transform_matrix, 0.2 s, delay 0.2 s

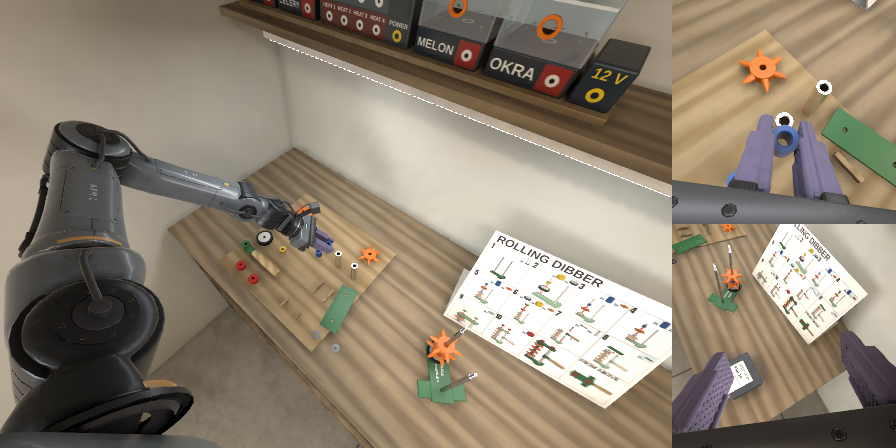R 542 -398 553, 30 66 -69, 94 -10 32, 94. L 424 467 134, 59 -38 -71, -55 -84 -1, 21. Base. Camera 199 63 838, 32 52 -79, 85 -53 0
right matrix: -0.142 0.943 0.301 0.542 0.744 -0.099 0.661 -0.398 0.653 0.318 -0.687 0.553; gripper: 0.094
left matrix: 0.591 -0.547 0.593 0.424 -0.390 -0.837 -0.383 0.467 0.706 -0.005 -0.708 0.134; gripper: 0.021
base: 0.000 0.000 0.000

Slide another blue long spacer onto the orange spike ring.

left matrix: 0.590 -0.549 0.592 0.444 -0.390 -0.836 -0.387 0.379 0.707 -0.003 -0.707 0.182; gripper: 0.009
